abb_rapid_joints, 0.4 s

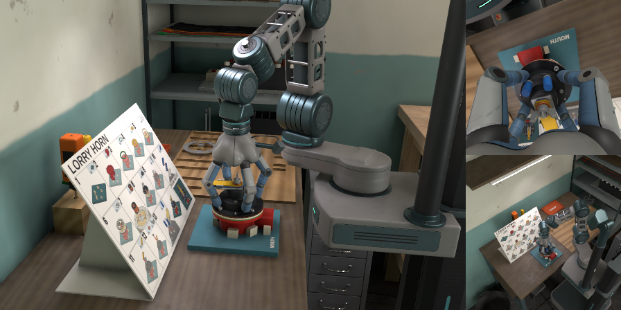R joints 24 -80 -1 129 -1 55 27, 359 157 96, -3 -4 -100, 87 49 -5, 78, tips 0 -48 157, 48 0 157, 0 48 157, -49 0 157. Torso joints 582. Base. Camera 260 1147 582, 11 -93 -36, -99 -12 2
MoveAbsJ [23.9,-80.0,-0.5,128.7,-0.7,54.7,27.3], vmax, fine, tool0;
g_MoveTo 77.6;
Set_thumb [0.0,-48.2,156.7];
Set_index [47.9,0.0,157.1];
Set_middle [0.0,48.4,157.4];
Set_ring [-48.8,0.0,157.1];
Set_torso [581.9];
Set_base [0.0,0.0,0.0];

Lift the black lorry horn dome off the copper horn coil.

MoveAbsJ [23.8,-79.9,-0.8,128.3,-0.7,55.4,27.5], vmax, fine, tool0;
g_MoveTo 62.6;
Set_thumb [0.0,-13.7,144.0];
Set_index [-2.1,0.0,133.4];
Set_middle [0.0,-1.9,133.6];
Set_ring [1.2,0.0,133.5];
Set_base [0.1,0.0,0.0];
